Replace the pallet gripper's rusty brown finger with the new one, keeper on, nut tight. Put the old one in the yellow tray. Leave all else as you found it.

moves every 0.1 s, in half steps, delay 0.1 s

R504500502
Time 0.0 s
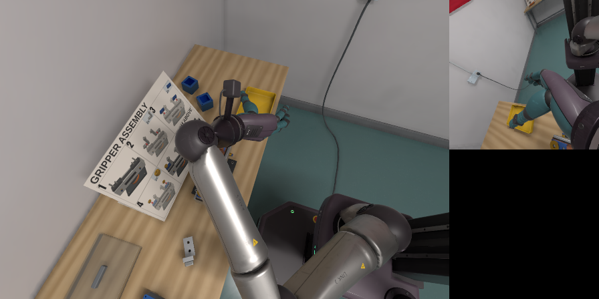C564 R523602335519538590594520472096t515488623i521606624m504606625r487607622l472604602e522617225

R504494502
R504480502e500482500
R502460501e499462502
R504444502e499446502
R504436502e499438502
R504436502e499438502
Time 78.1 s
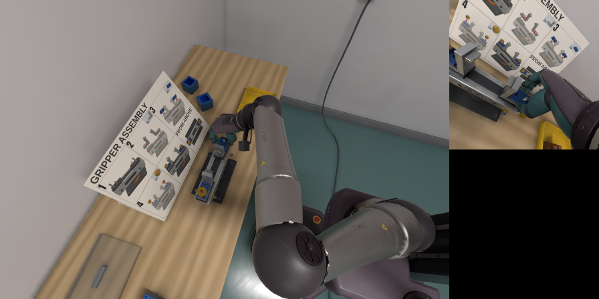C564 R496658337499600498405499532025t514526624i523566625m506566625r490542556l478542551e521582249

Rt500499500i500501500m500501500r500499500
Rt500497500i500503500m500503500r500499500
Rt500495500i500505500m500505500
Rt500492500i500509500m500510500r500499504l500498504
Rt501494500i500507500m500508500l500499503
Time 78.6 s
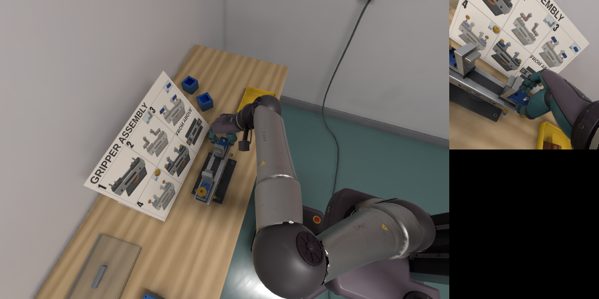C564 R496658337499600498405499532034t514522624i524570625m506570626r490542556l478542551e521582249

Rm500504500r500499507l501498506
Rl501499504
Rr500500504l500500503
Rr500500502l500500502
Rt500501500r500500502l500500502
R504496500r500500502
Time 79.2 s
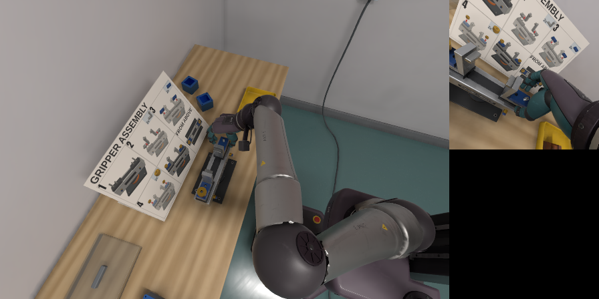C564 R496658337499600498405499532045t515517624i524576625m506576626r490540564l478540558e521582249

R504478500e504496495
R505458504e509488495
R508444521e507484509
R518444545502500501500
R529466580503502499500
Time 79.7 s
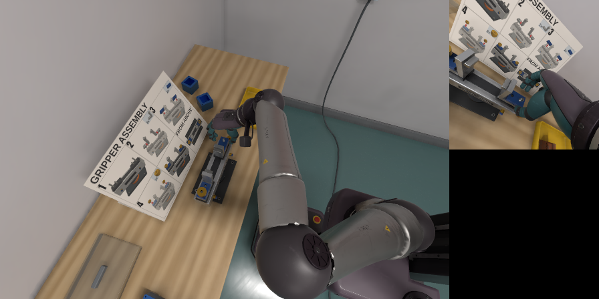C564 R497652338499600498405499532044t515518624i524576625m506576626r490540566l478539559e522580249

R538496601503502497500
R534542593503502497500
R528580568e472546575
R517604538e472556551
R508610517e474560537
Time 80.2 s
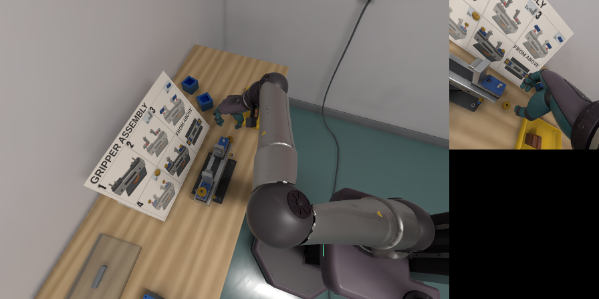C564 R502656354500600499406500533044t515518624i524576625m506576626r490540566l478539559e519582264

R505598504
R504578502
R504548500
hold
hold
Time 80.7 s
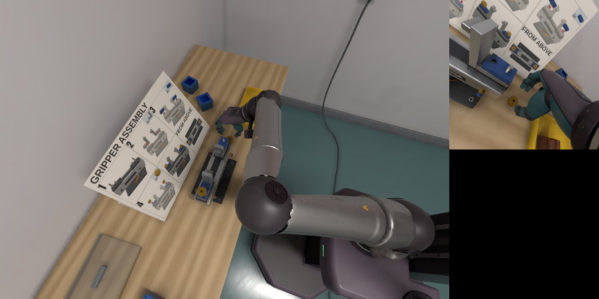C564 R503673356500600500406500533044t515518624i524576625m506576626r490540566l478539559e515591269

hold
hold
R502518501
R502536501
R502548501
R502550501e490532509
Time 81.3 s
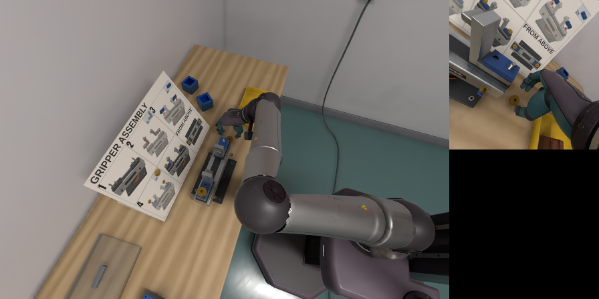C564 R503676356500600500406500533044t515518624i524576625m506576626r490540566l478539559e515593270

R504544500
R503536499
R503522499
hold
R502504501
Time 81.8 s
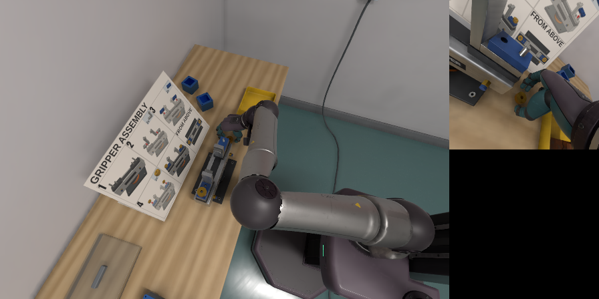C564 R503684356500600500406500533044t515518624i524576625m506576626r490540566l478539559e513597272

hold
hold
hold
Rt500505500i500496500m500494500
hold
Ri500496500m500494499
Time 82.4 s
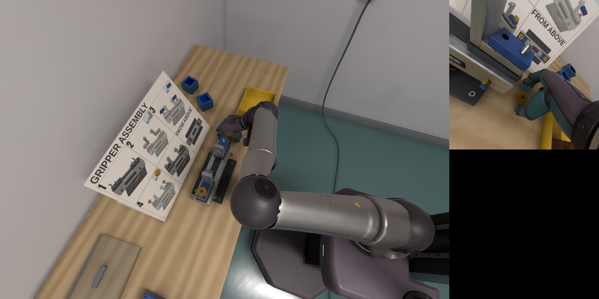C564 R503685356500600500406500533039t515520624i524574625m506573626r490540566l478539559e513598272

Rt500504500i500496500m500494499
Ri500496500m500495500
Rt500504500i500496500m500496500
Rt500504500i500496500m500496500
Rt500504500i500496500m500495500
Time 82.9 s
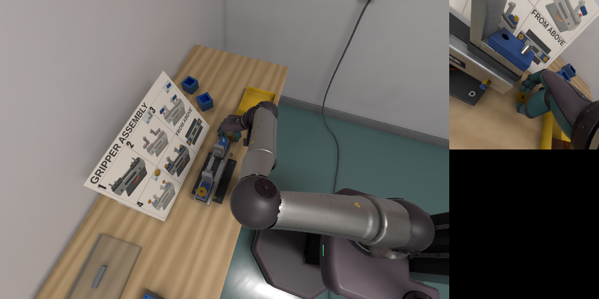C564 R503685356500600500406500533027t515525624i524568625m506566625r490540566l478539559e513598272

Rt500499500i500496500m500501500
Ri500496500m500501500
Ri500496500
R503498499t500504500i500499500m500498500
R503494499t500508498i500498499m500496498r500500498l501500499
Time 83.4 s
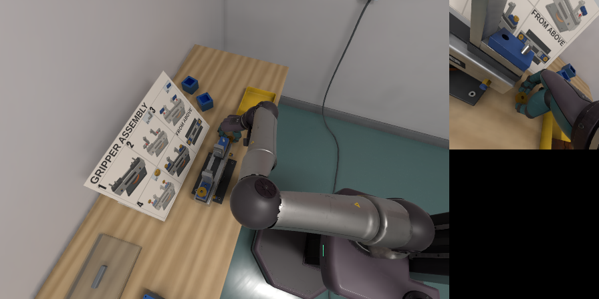C564 R503685356500600500406500533026t515524625i524563626m506566626r490540566l478539559e513598272

R503490499m500496499r500500497l501500497
R502484501
R502476501t500507499i499497499m500496499r500500497
R502468501t500508499i499496499m500495498r500500497l500500498
R501460498l500500498
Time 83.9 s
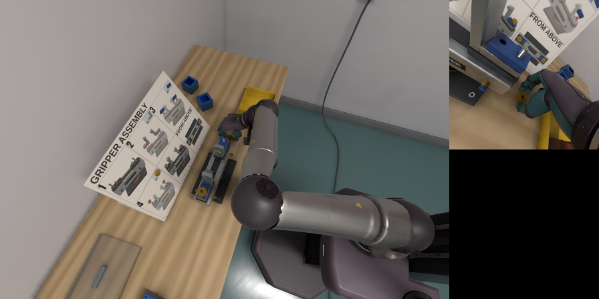C564 R503682356500600500406500533023t515527624i524564625m507565626r490540562l479539556e513597272

R501458498t501510498i499495499m499495498r500500497l501501498
R503466499t501512497m499494498l501501498
Rt501513497r500501497l500501498e501498494
R502492501i499493498m500493497l500500498
Rr500501498l500501498
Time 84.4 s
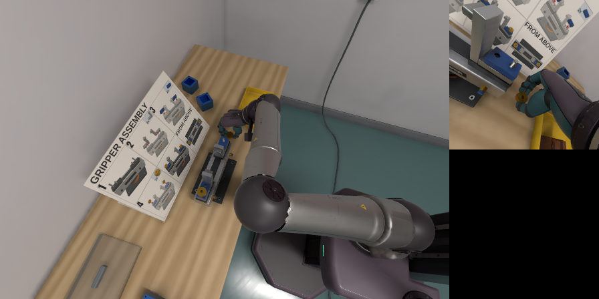C564 R503676356500600500406500533022t515527624i523563625m506564625r490541558l479541553e515593270

hold
hold
R502476501t501513497i499494498m500493498r499501499l500501499
R502452501
R502422501
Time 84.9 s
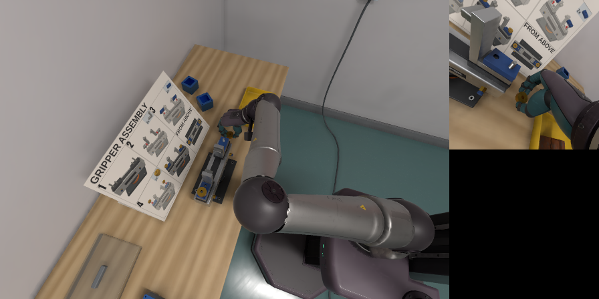C564 R503675356500600500406500533022t515527624i523563625m506564625r490542557l478542551e515593270

R503402499
R502388496500498500500e521448476
R499386491500492500500e523450477
R492402468500472500500
R482424445500452500500
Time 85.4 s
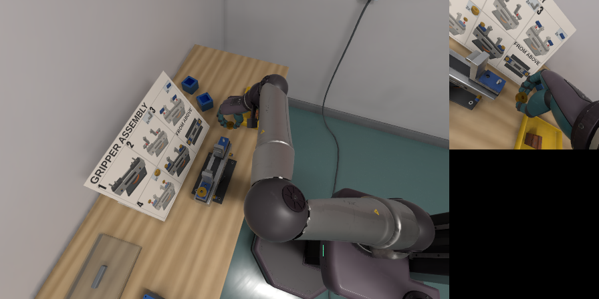C564 R503655355500600500405500531022t515527624i523563625m506564625r490542556l478542551e518583266

R475452426500434500500
R473476421500428500500
R476496433498438499500
R484506452498454499500
R492508473
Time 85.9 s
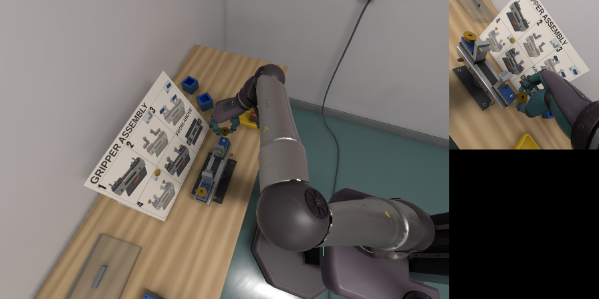C564 R498648342500600500400500490022t515527624i523563625m506564625r490542556l478542551e522576263

Re496506500
R502502494499496502500
hold
hold
R502498501
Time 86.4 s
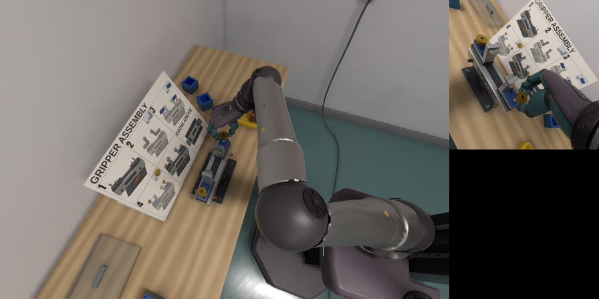C564 R497649339500600500402500482022t515527624i523563625m506564625r490542556l478542551e522577263

R502500501
R502502501
R503508499
R504510500
R503512499t500514496r500501499
R502512501
R502512501
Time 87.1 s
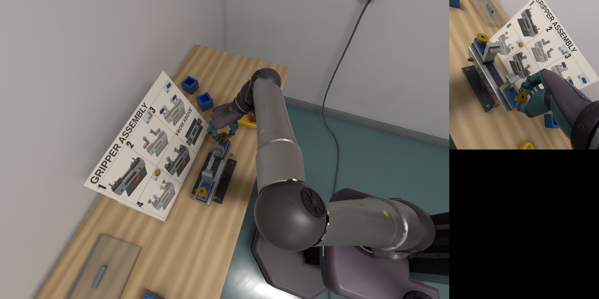C564 R497650339500600500402500482022t515527624i523563625m506564625r490542556l478542551e522577263

hold
hold
hold
R503500499
hold
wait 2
